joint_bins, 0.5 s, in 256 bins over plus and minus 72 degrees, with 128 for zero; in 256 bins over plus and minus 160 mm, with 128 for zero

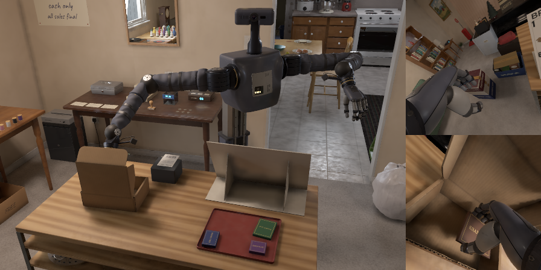R joints 95 132 -122 75 116 -27 -31, 82 -784 75, 1 0 -100, 74 -67 1, 74, tips 16 3 125, 21 92 125, 4 92 126, -12 87 122, -28 88 109. L joints 94 66 -85 129 62 -65 52, 498 195 306, 14 -4 -99, -94 31 -14, 41, tips 15 -19 124, 21 -75 125, 4 -75 125, -12 -76 122, -28 -77 109. Torso joints 820. Base. Camera 1455 -1109 945, -78 45 -43, 51 86 -3

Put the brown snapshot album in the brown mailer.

147 126 114 116 128 129 119 157 128 128 128 128 128 128 128 128 128 128 128 128 128 128 128 128 128 128 128 128 128 128 109 128 128 128 128 128 128 128 128 128 128 128 128 128 128 128 128 128 128 128
